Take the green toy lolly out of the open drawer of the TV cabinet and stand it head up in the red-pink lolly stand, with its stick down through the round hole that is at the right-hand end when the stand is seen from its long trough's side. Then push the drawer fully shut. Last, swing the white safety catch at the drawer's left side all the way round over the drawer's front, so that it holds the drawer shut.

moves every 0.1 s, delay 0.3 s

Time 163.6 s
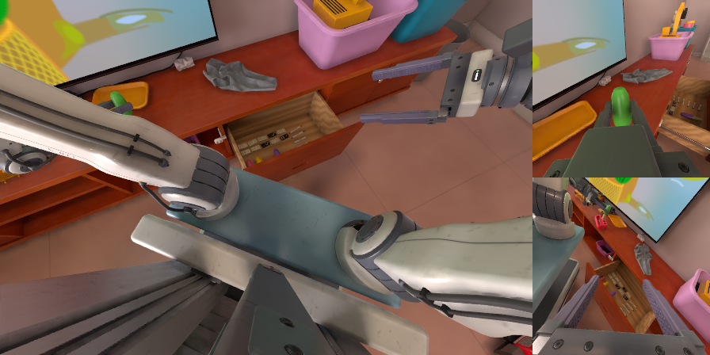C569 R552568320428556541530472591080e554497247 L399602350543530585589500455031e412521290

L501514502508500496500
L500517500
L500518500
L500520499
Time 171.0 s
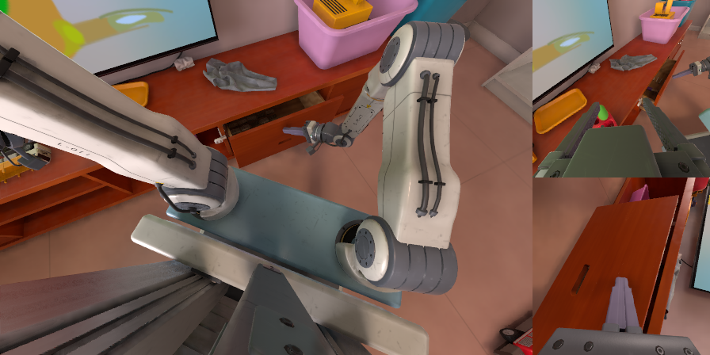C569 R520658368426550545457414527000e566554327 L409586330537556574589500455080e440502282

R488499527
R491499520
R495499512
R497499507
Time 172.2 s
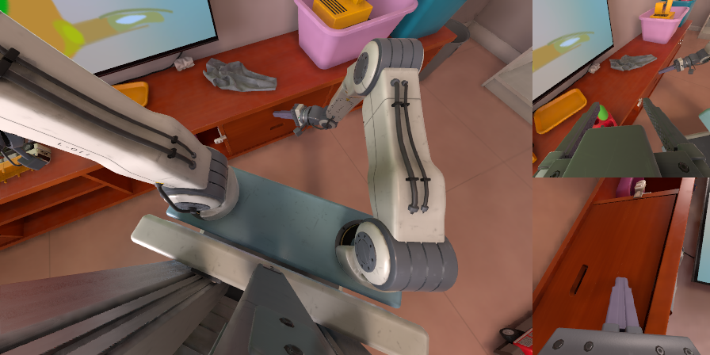C569 R511658388425547547460412525000e558561329 L409586330537556574589500455080e440502282

hold
hold
hold
R495499494
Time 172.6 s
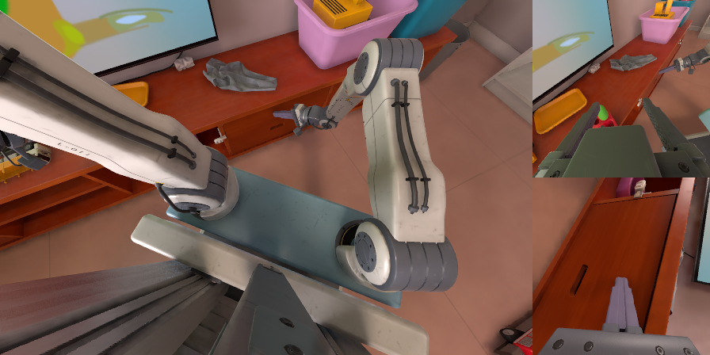C569 R511658388425547547460412525000e558561329 L409586330537556574589500455080e440502282

R490499484
R475499475501500501500
R462501469501500502500
R450500469502500503500
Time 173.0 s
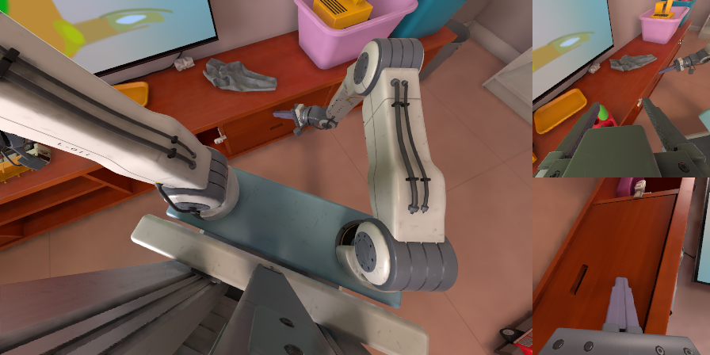C569 R511658388426547547460412525000e558560329 L409586330537556574589500455080e440502282

R442501469502500504500 L500500500
R439500471503500504500
R437501471503500504500
R437500472503500504500
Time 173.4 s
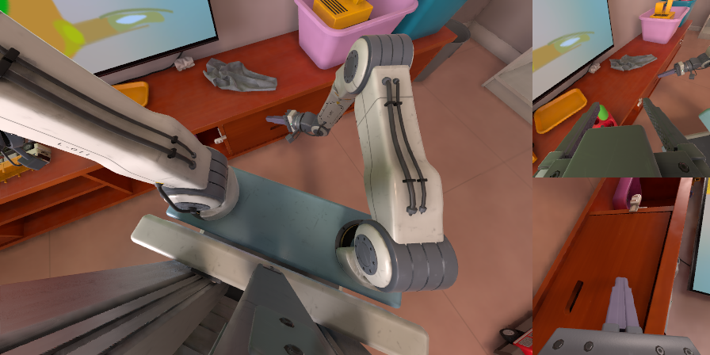C569 R501658380425545548462411524000e551559329 L409586330537556574589500455080e440502282

R437500472502500504500
R437500472502500504500
R437500472502500504500
R440503475502500503500
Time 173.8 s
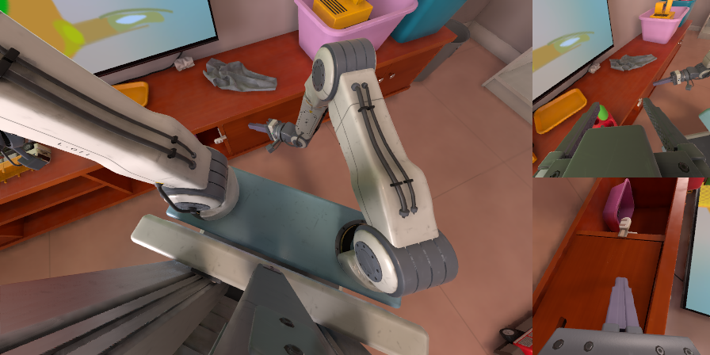C569 R482658371423540549466409522000e535560326 L409586330537556574589500455080e440502282

R445505480502500503500
R455507486
R466509491
R479507495
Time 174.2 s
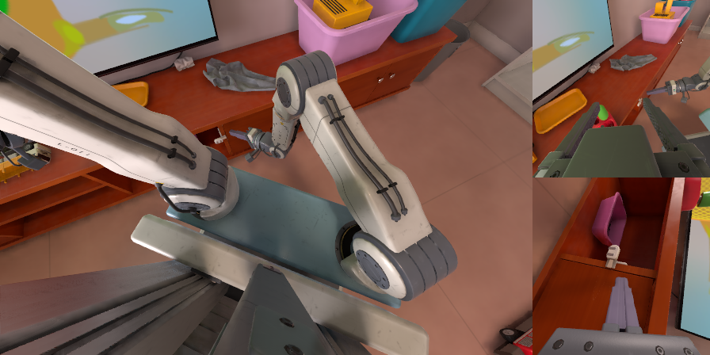C569 R463658363421536550469407520000e518563320 L408586330537556574589500455080e440502282

R489504498
hold
hold
hold
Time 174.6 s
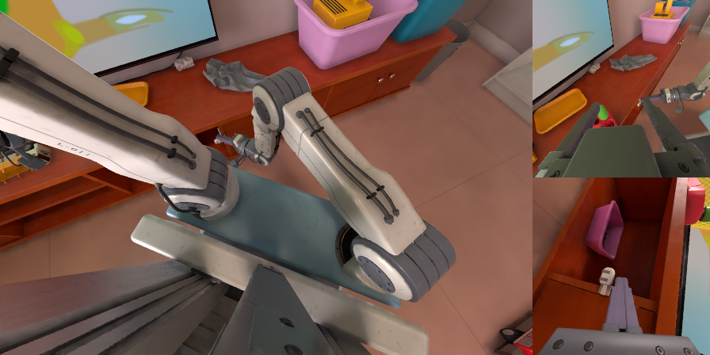C569 R450661359421534551471406519000e509567316 L408586330537556574589500455080e440502282

hold
R496507498
R492515497
R491522496
R493526497
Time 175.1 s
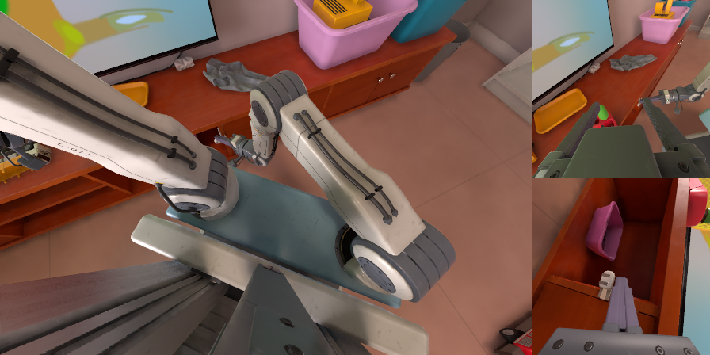C569 R449661359421534550471406519000e508567315 L408586330537556574589500455080e440502282

R498528498
R503529501
R511526504
R516522507
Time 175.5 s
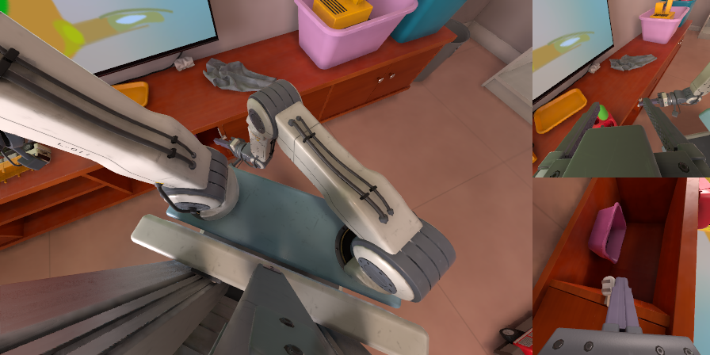C569 R447666358421534551471406518000e506573314 L408586330537556574589500455080e440502282

R521517509
R524514511
R525508512
R526501512
